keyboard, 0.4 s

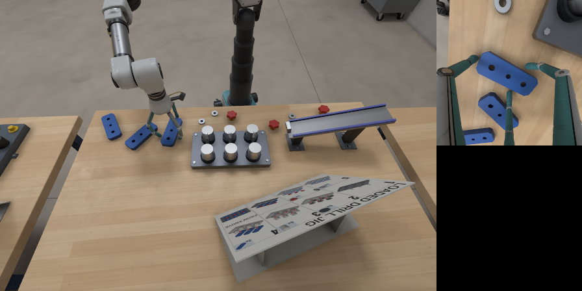R -219 665 507, 0 100 0, -18 0 -98, 109, tips 0 -85 200, 42 24 200, -42 25 199. Base. Camera 679, -2 84 54, 100 3 0

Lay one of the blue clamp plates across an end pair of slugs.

> e1 x26 thumb 0 3 0 index -16 -9 0 middle 15 -9 0
